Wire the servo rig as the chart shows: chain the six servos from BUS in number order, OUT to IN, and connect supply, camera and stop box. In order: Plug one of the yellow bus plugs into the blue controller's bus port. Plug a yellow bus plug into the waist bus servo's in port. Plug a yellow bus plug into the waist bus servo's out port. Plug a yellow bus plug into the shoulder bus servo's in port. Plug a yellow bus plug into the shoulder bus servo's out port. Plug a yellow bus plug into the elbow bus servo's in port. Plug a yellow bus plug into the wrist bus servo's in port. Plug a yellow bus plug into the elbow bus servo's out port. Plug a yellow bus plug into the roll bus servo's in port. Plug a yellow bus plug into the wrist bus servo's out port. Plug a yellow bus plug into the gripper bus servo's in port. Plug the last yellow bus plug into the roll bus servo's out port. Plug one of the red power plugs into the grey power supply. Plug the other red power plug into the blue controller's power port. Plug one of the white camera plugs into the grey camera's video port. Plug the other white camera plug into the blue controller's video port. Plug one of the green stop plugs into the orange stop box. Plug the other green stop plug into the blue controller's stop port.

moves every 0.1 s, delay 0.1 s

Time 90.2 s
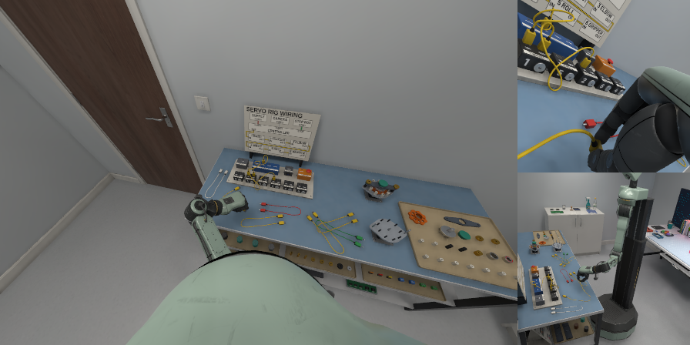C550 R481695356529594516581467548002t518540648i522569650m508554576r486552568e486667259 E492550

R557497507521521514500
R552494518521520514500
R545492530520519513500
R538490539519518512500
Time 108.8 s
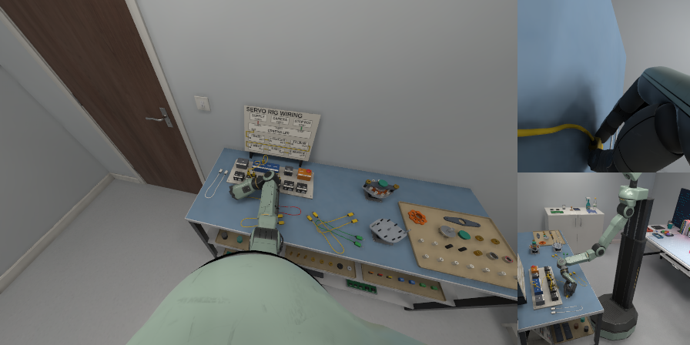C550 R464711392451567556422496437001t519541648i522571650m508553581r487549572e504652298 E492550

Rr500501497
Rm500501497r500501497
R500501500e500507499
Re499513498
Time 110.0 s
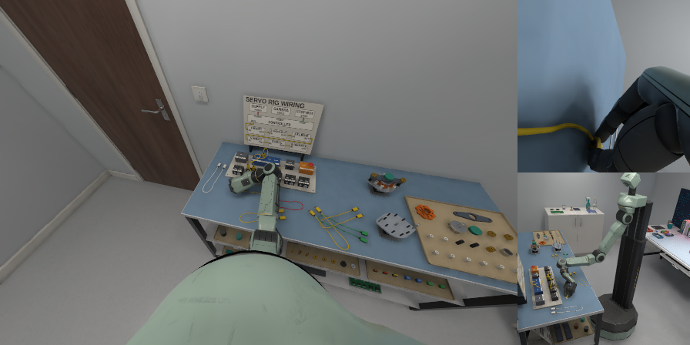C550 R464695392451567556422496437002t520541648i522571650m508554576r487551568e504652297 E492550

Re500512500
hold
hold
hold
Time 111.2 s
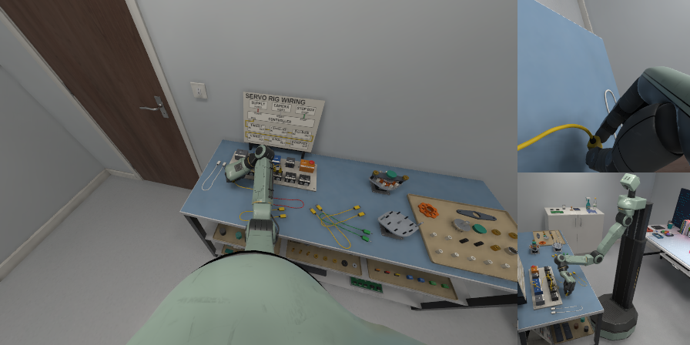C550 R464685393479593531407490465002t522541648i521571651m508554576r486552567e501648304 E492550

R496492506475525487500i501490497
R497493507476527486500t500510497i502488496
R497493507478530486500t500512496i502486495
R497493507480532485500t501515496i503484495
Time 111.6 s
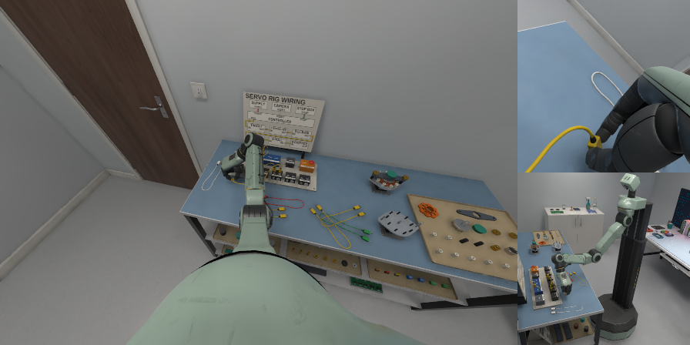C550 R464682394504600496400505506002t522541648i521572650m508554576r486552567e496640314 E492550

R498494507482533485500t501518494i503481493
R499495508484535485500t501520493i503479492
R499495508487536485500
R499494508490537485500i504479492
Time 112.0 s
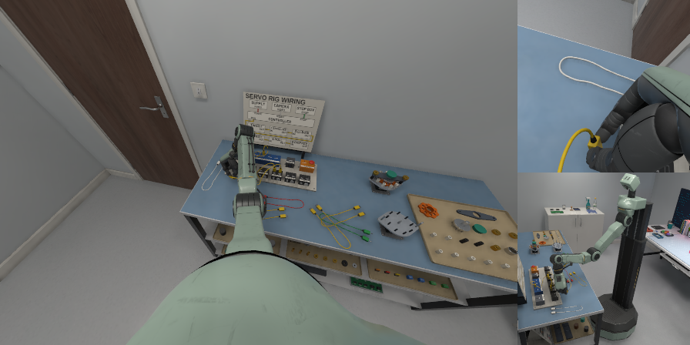C550 R464680396516592463420534550001t521542648i521571650m508554576r486552567e490632321 E492550

R500495507492538485500
R501495506495538485500
R501495506497538486500
R500494506500539487500
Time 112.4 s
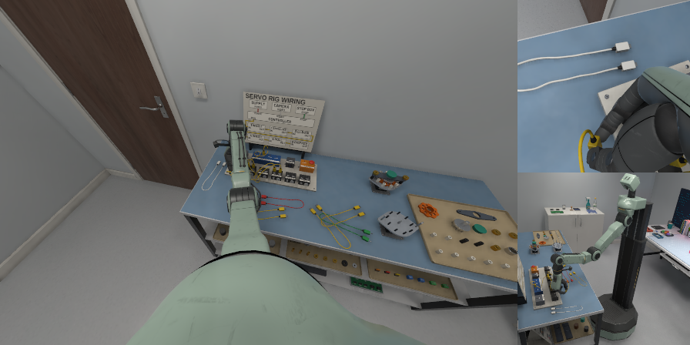C550 R464677398508583445469555578001t521542648i522572651m508554576r486552567e486628324 E492550

R501494505503539486500
R501495503506539487500
R501494503508540487500t501518494i503478492
R501494502510539488500
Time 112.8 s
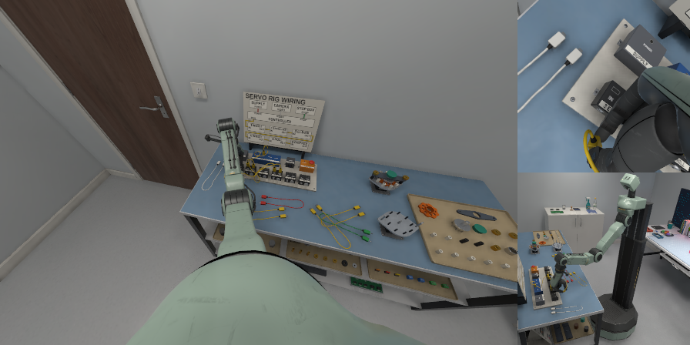C550 R464674401491586450531550581001t521542648i522572651m508554576r486552567e481629322 E492550

R500495502513538489500
R500495502516537490500
R499495501518536491500
R499496501520535492500
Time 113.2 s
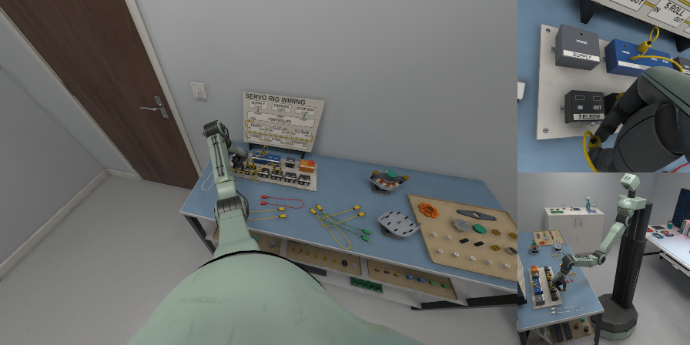C550 R463672403483595474574530560001t521542648i522571651m508554576r486552567e476633317 E492550

R498498500521533494500
R498498500522530495500
R498499501523528495500
R498500501524527496500
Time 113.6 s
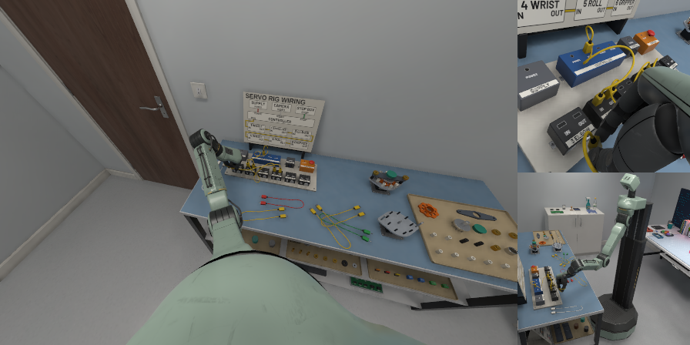C550 R463671405489599513597508521001t520542648i522571651m508554576r486552567e471638310 E492550

R498502501524525498500
R497502502525523499500
R498504501525522499500
R499507503522518499500
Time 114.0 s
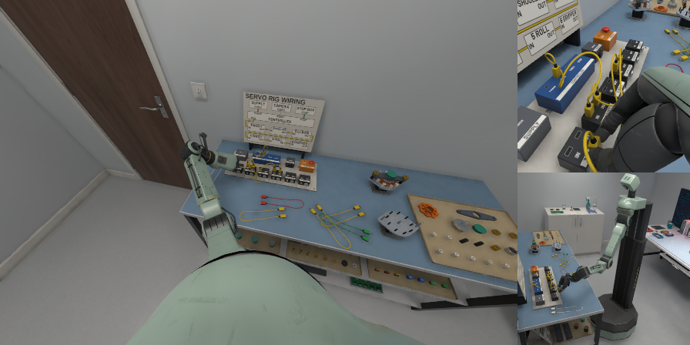C550 R463671408507584554598504480001t520542648i522571651m508554576r486552567e466641305 E492550

R499511507515511499500t501516495i503480493
R500510507508506500500t500510497i501486495
Rt500507498i500489496
hold
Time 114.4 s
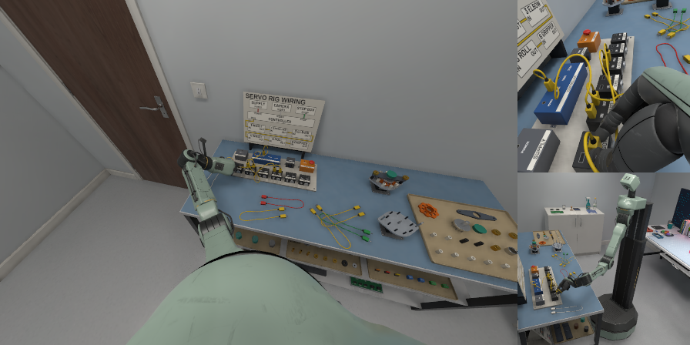C550 R463674411517572568594509466002t520542648i522571651m508554576r486552567e464641304 E492550

hold
Rt501509498i502489497
R500501500
hold
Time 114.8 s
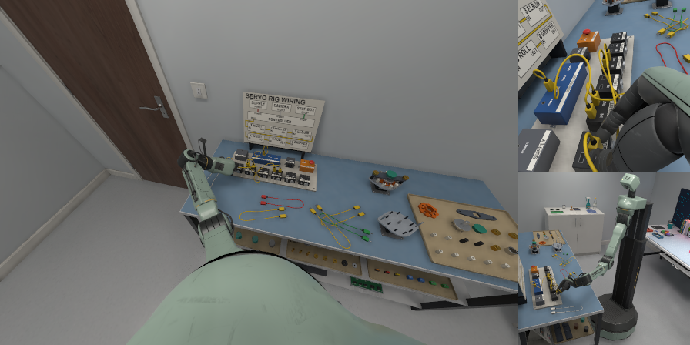C550 R463674411517572567594509467003t520541648i521571650m508554576r486552567e464641304 E492550

R502500503501500503500
R504501507502498509500
R507501509502497513500
R507501509502497515500i502488496
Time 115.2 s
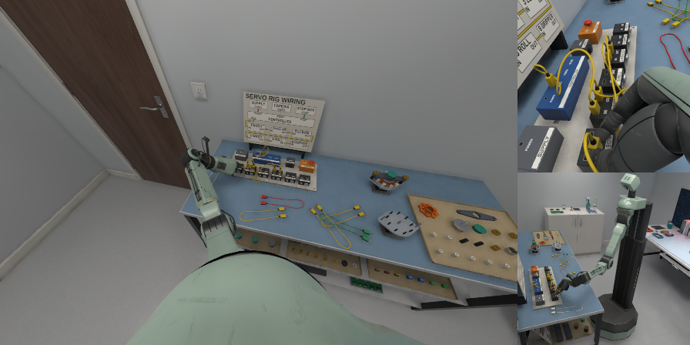C550 R464675413510572569593518468003t520541649i522571651m508554576r486552567e466642304 E492550

R506502509502497514500
R505505509502497510500t501512497i502486496
R504505507502498506500t501510497i501488496
R502505503t501509498i501489497
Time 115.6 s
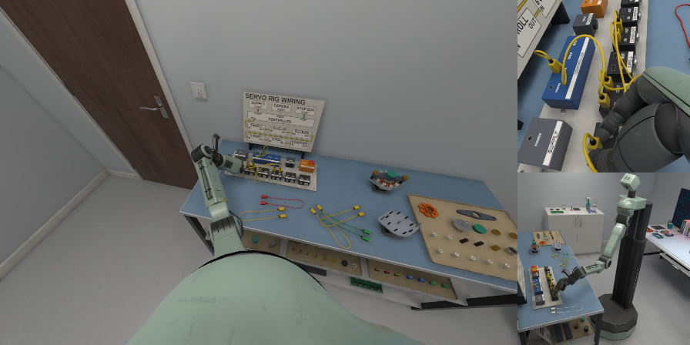C550 R466676417494570571590535473002t519541649i522571651m508554576r486552567e472644304 E492550

R501504500
R502502499
R503501499
R503501499
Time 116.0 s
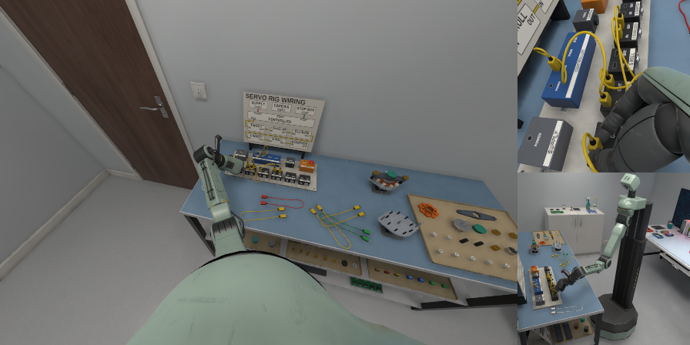C550 R467677417493570572589537474003t519540649i521571651m508554575r486552567e473645303 E492550

R501502500499500497500
R497502501497500491500t501512496i502487496
R493502502496500487500t501510497i502489497
R492504502496500485500t500512496i502487496
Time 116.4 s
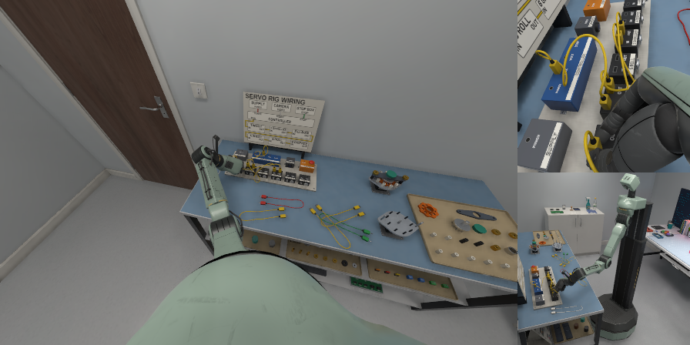C550 R466678417499572570592528473003t520540649i521570651m508554575r486552567e471644304 E492550

R493504501497500488500t500514496i502485495
R496504501t501516495i503483494
Rt501518494i503482493
R499504501500500500500t501519494i503480493
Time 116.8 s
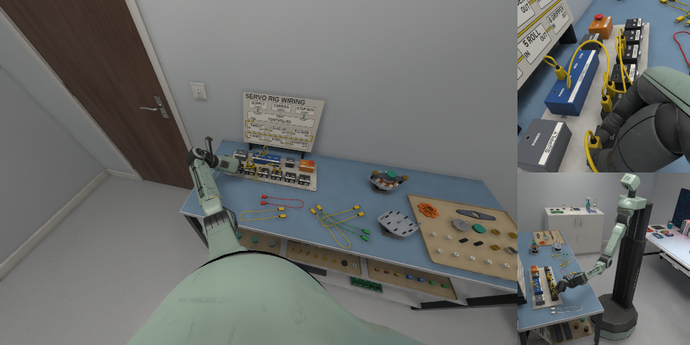C550 R465678418509573568595515472002t520541649i522570651m508554575r486552567e466640307 E492550

Rt502520493i503479492
Rt501520493
R498505502499500500500t503529489i505471487m500500501r500499501
R498508502498500498500t503532487i505467485
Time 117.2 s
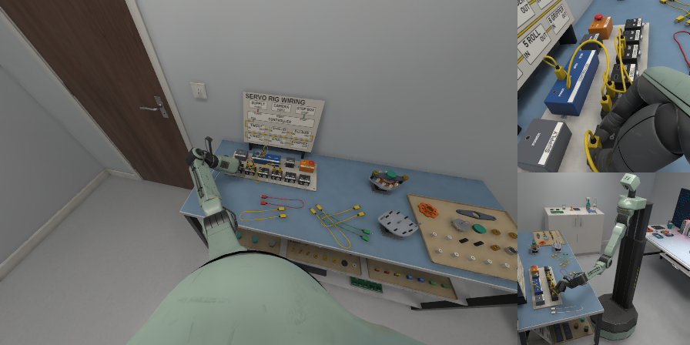C550 R465678417509573568595514472002t520541648i523570651m508554576r486552567e466640307 E492550

R497511502i505466484
R497513502498500499500t503533486
R498514502m500500499r500501499
hold
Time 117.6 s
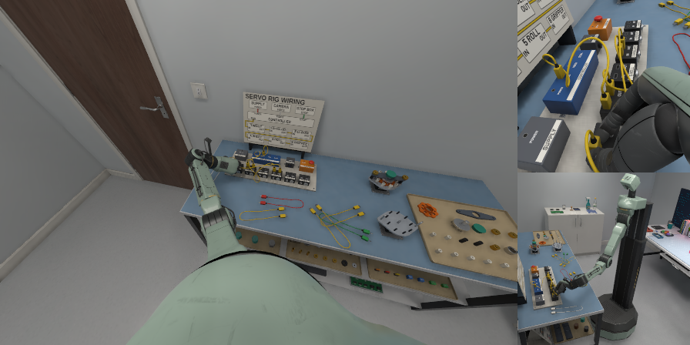C550 R465680418511574567595511471001t520542648i522570651m508554576r486551568e465639309 E492550

hold
R499505501t503532487i505467485
R500501500500500500500t502524491i503475489m500500502r501498503
R500500499t500509497i500492496m500499508r501499506
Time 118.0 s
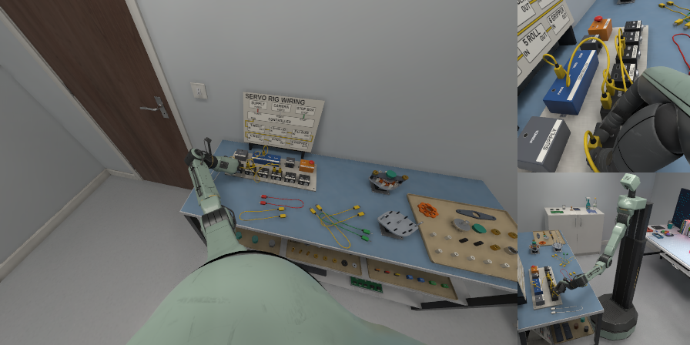C550 R465679418511574567595511471001t520541648i522570651m508554575r486552567e465638309 E492550

R499499498t500498500i499504499m500500509r501496509
R499496495t500496500i499505500m500499511r500499507
R499492492i499504500r500499506
R498483488r500500504
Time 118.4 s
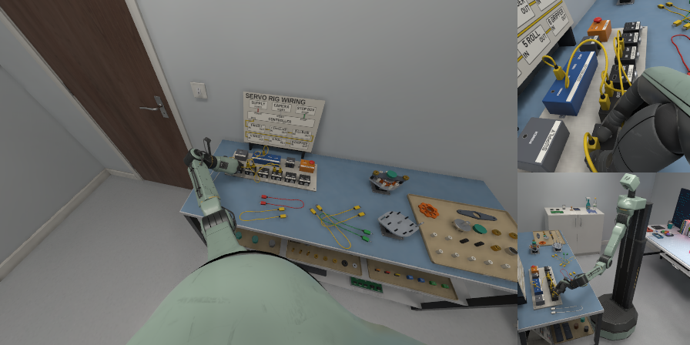C550 R465678416512574567595511471006t519539648i521574650m508553587r487549576e466639307 E492550

R498475484499499499500t500498500
R504472478494494495500i500499500
R511472472490489491500
R518481468486486488500t500498501
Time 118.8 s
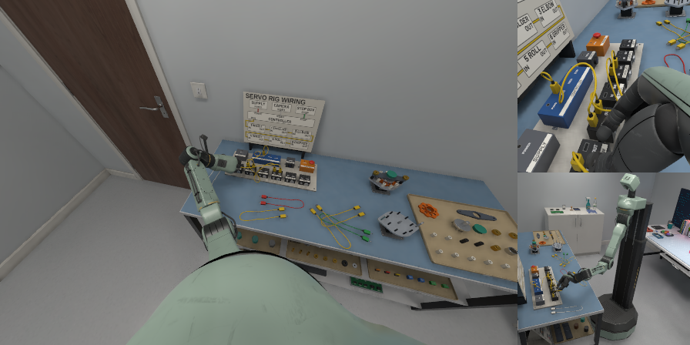C550 R466668407511577563597505477007t519537648i521575650m508552589r487549580e467644302 E492550

R524493468483484486500t500500501
R526500469482482485500t500501500
R525502470482481484500
R525503471481480483500
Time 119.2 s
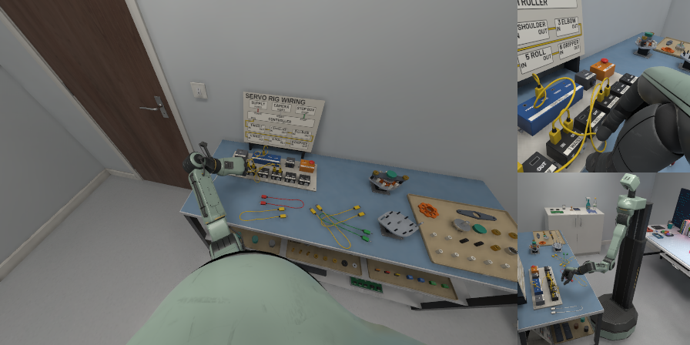C550 R476665392514588545598482505007t519537649i521574650m508552589r487549580e473653291 E492550

R524503472481480483500
R523503472480480483500
R523504472479479482500
R523504472479478482500
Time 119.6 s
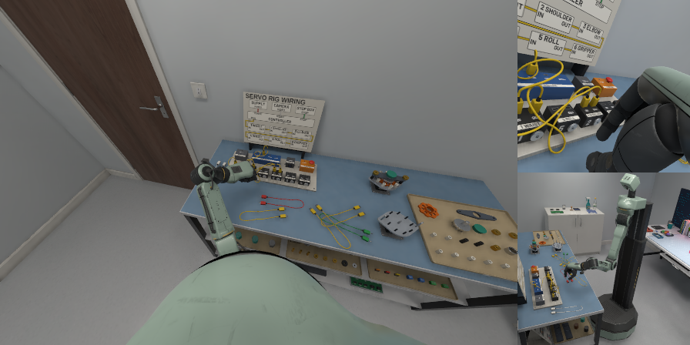C550 R487666379526594523584466543007t519537649i521574650m508552589r487549580e480660280 E492550

R523504471479478482500
R524504469479478482500
R525505467479477482500
R526506466478477482500
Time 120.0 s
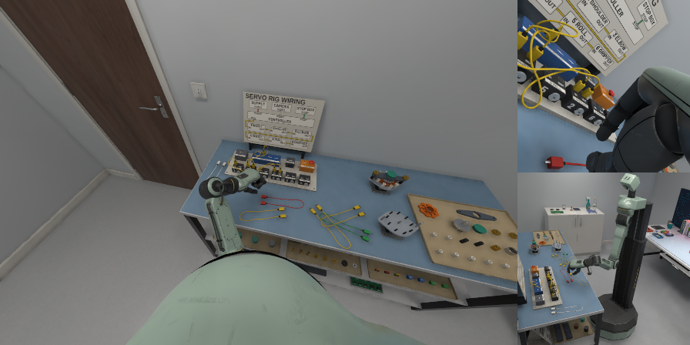C550 R499668365547588506552467578007t519537649i521574650m508552589r487549580e487665267 E492550

R528506464478478482500
R530508462480479483500
R530512464482482485500
R524516474487487488500
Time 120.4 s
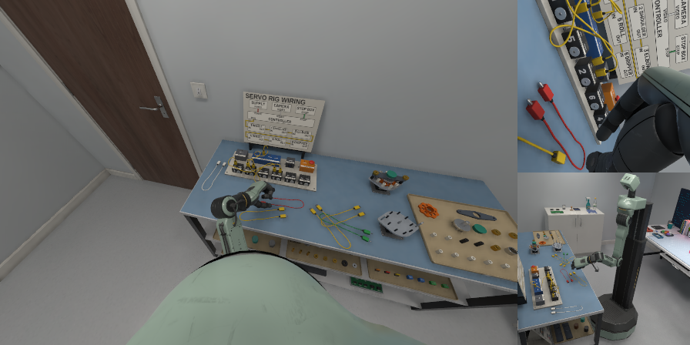C550 R512670348568574500515486598007t519537649i521574650m508552589r487549580e495669248 E492550

R516516486492492493500
R507510495496496497500
hold
R500500500
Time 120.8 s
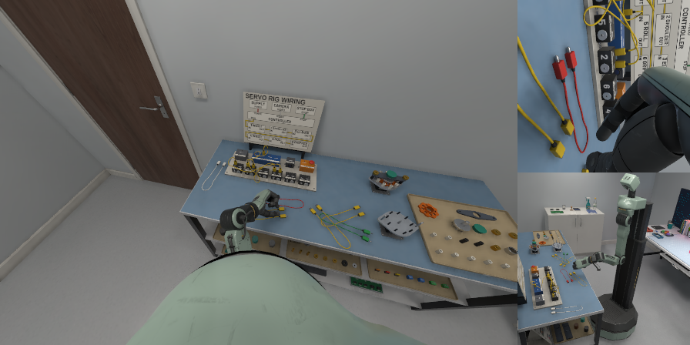C550 R518675343574567500503496600007t519537649i521574650m508552589r487549580e499669236 E492550

hold
R501503499500500500500t500499500i500502500
R504513499500498500500
R506522499500496500500
R506526499500495500500
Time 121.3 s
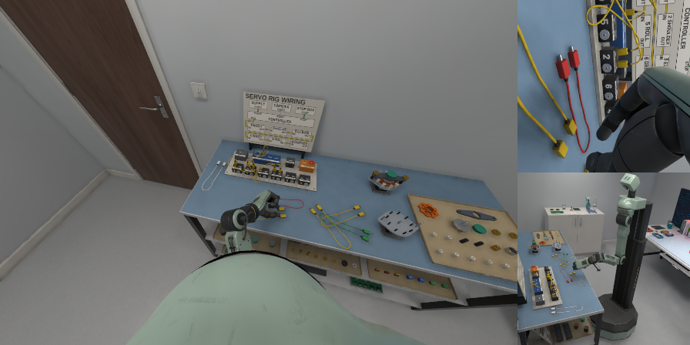C550 R519678343574567501502496600008t519537649i521576650m508552589r487549580e499668234 E492550

R505527499500495500500
R503524499
R503518500
R508510501
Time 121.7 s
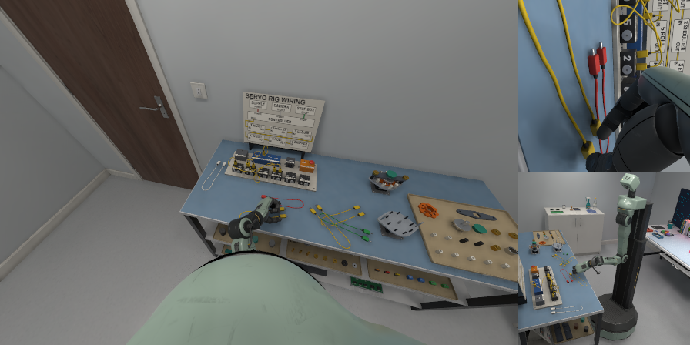C550 R521689343574567505497497600009t519536649i521576650m508552589r487549580e500668228 E492550

R510504500
R506500500
hold
hold
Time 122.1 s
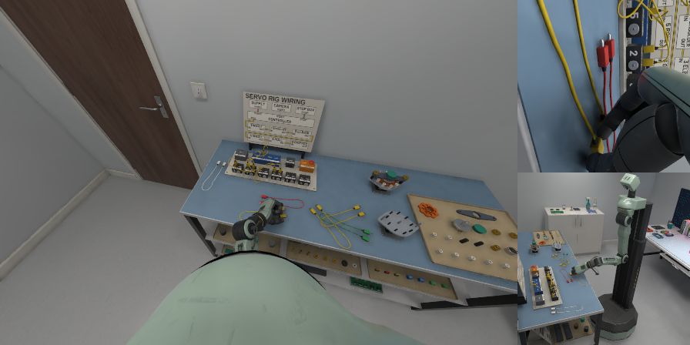C550 R525692343574567505497496600009t519536649i521576650m508552589r487549580e500667226 E492550

R500500500
hold
Rt500503500i500498500
Rt500505500i500496500
R500501501t500505500i500496500
Rt500505500i500495500
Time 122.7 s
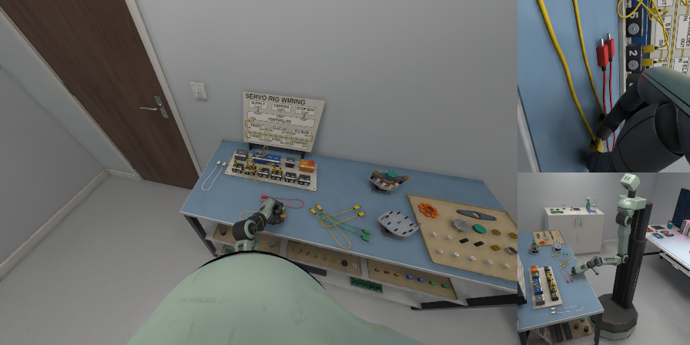C550 R525692343574567505496496600006t519539649i521574650m508552589r487549580e500667226 E492550

Rt501501500i500499500
Rt502509497i502492497m500500498r500500498
Rt502513496i502488496m500500496r500500496
Rt501509497i501492497
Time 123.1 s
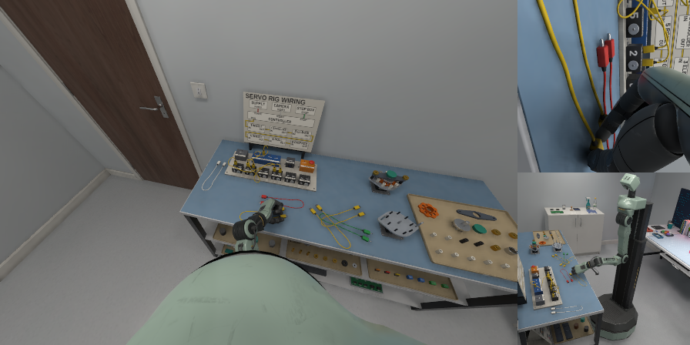C550 R525692343574567505496496600002t519541648i521572650m508553588r487549578e500667226 E492550

Rt501507498m500500496r500500496
Rm500500496r500500497
Rm500500496r500500497
Rm500500496r500500497
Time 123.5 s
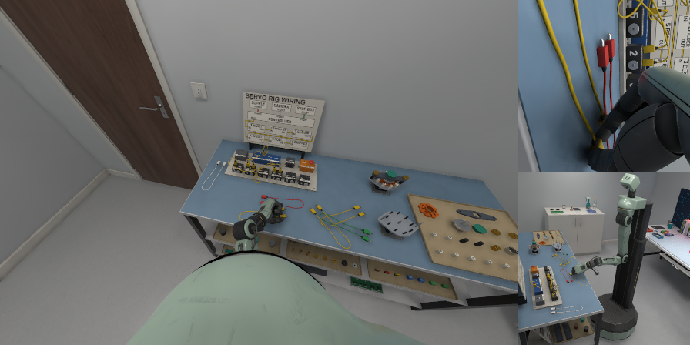C550 R525692343574567505496496600002t519542648i521572650m508553583r487549574e500667226 E492550

hold
Rm500500496r500501497
hold
R501496501501501501500
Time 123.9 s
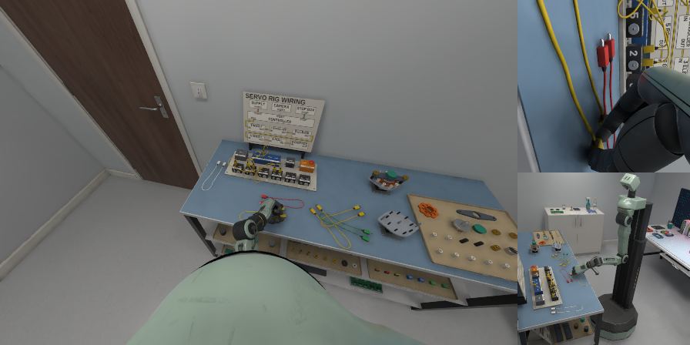C550 R525692343574567505496496600002t519542648i521572650m508553578r487549570e500667226 E492550

R504482504504504504500m500501498r499501498
R508469511509510508500
R516469521517520515500r500501498
R522474528524527521500r500501499
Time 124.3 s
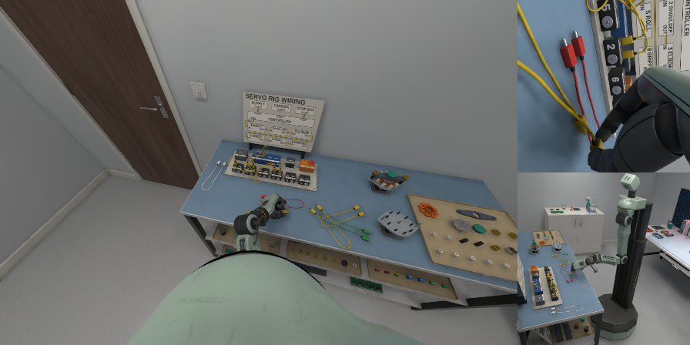C550 R527683347568574505509486599002t519542648i521572650m509554576r486551568e499668230 E492550

R524481530526530523500
R523486528527530523500t502510497i502490497
R522488525527530522500t502512496i502488496
R521490522526529521500t502515495i502485495
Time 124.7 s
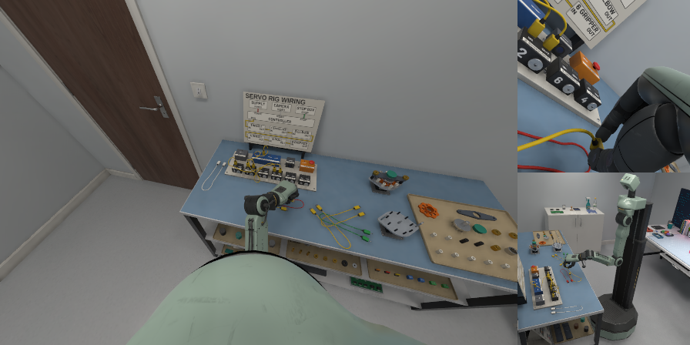C550 R536676359541590513559463572002t519542648i522572650m509554576r486551567e497669246 E492550

R520491522525529521500t502516494i502483494
R520491523525529522500t502518494i503481494
R520491523526529522500
R520492524526529522500
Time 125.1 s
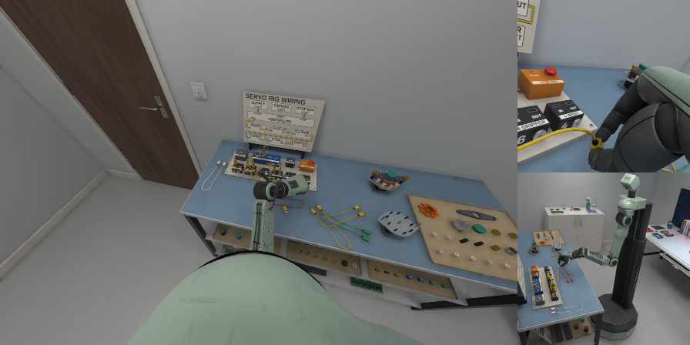C550 R544672370520591535593471523001t519543648i521572650m509554576r486551567e499667260 E492550

R521494527525528521500
R522497530523526520500
R518504527517520515500
R512511522511512509500
